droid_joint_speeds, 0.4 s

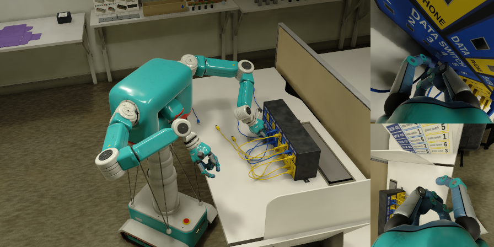R joints 64 78 -37 118 -112 82 53, 531 -336 1023, 64 0 -77, -77 0 -64, 0, tips 0 18 95, 19 0 123, 0 -16 67, -18 0 123. L joints 66 53 -82 110 -142 91 118, 501 300 756, 46 41 -79, 60 51 62, 0, tips 0 -18 96, 12 0 121, 0 16 67, -12 0 121. Torso joints 358. Base. Camera 1042 -1275 2014, -45 68 -58, 85 52 -7

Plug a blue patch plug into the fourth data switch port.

[0.00, 0.00, 0.00, 0.00, 0.00, 0.00, 0.00, 1.00, 0.000, 0.000, 0.000, 0.000, 0.000, 0.000, 0.000, 0.000, 0.000, 0.000, 0.000, 0.000, 0.00, 0.02, 0.00, -0.01, 0.00, -0.02, -0.02, 1.00, 0.000, 0.000, 0.000, 0.000, 0.000, 0.000, 0.000, 0.000, 0.000, 0.000, 0.000, 0.000, 0.000, 0.000, 0.000, 0.000]
